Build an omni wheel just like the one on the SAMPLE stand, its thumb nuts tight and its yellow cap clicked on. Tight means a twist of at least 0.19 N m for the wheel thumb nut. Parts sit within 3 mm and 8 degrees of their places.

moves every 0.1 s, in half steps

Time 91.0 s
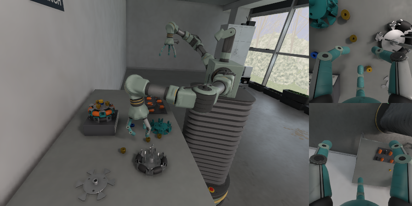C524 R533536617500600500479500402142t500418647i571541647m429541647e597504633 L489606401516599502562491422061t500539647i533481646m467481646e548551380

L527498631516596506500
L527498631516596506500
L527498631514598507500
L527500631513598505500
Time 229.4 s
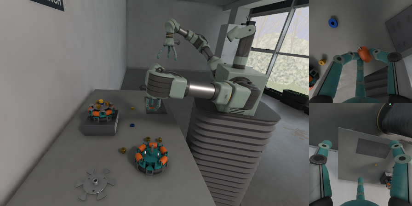C524 R527536566500600500480500402142t500418647i571541647m429541647e593504573 L500601449494600507496493600016t500532647i507495644m494495644e507538375

L504456341504508505500t500487496i496508497m505508496
L503458339504506505500
L503462339505506506500
L505468338505506506500
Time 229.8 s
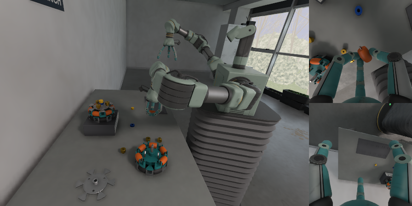C524 R527537566500600500480500402142t500418647i571541647m429541647e593504573 L500595426491599510500490599016t500532647i507495645m494495645e518535346

L505472338505508506500
L504476336505508506500
L503482337505508506500
L503490337505508506500
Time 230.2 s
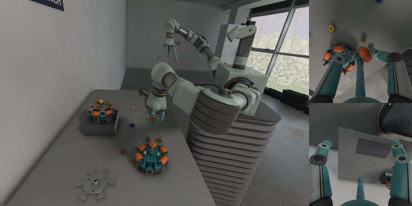C524 R527536566500600500480500402142t500418647i571541647m429541647e593504573 L501590394487598515506486599016t500532647i507495645m494495645e538537322

L503498339505508506500
L503512339505508506500t500487495i497508496m504508496
L504528345505506506500
L505550365503506507500
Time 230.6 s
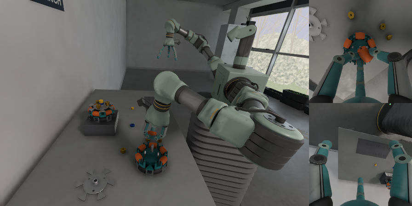C524 R527536566500600500480500402142t500418647i571541647m429541647e593504573 L501592367484597520511482598016t500532646i507495645m494495645e561545307

L505564394
L503568432500504504500
L501560464
L501538488
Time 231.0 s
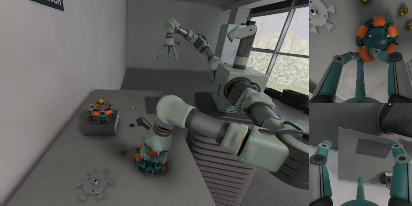C524 R527536566500600500480500402142t500418647i571541647m429541647e592504573 L501603352482596521514481597016t500532646i507495645m494495645e572549303

Lt500486495i498508497m503509496
hold
L504498500
hold
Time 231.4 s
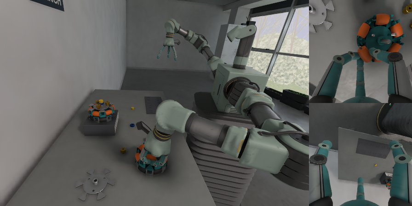C524 R527536566500600500480500402142t500418647i571541647m429541647e592504573 L501605352482596521514481597016t500532646i507495645m494496645e572550303

hold
L501500502501502502500
L500504504499502503500
L502508504499502503500
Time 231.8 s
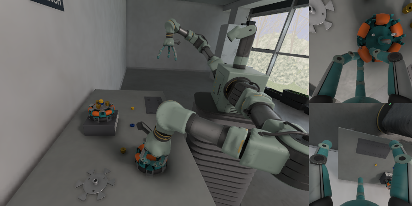C524 R527536566500600500480500402142t500418647i571541647m429541647e592504573 L501606352482596521514481597016t500532646i507495645m494496645e572550303

L502508504
L503508501
L503508501
L503506501500500491500
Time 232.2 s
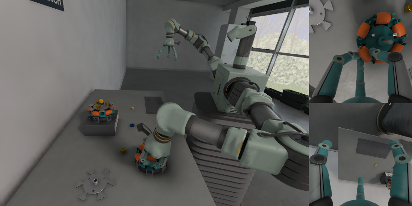C524 R527536566500600500480500402142t500418647i571541647m429541647e592504573 L501608352481596521515482597016t500532646i507495645m494496645e572550303

L503504501500500480500
L500504500498500472500
L496506502496500469500
L496508502497500475500
